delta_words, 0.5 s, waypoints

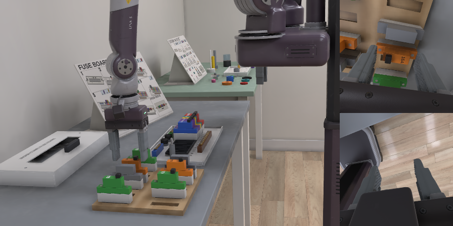R 355 295 1774, 0 100 0, 40 0 92, 58. L -119 341 1043, 1 100 1, -97 1 25, 62. Base. Camera 427, -1 22 97, 100 6 0

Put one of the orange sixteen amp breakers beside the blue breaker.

R right 0 L left 1 down 23 near 1 tipaway 0 B500500500
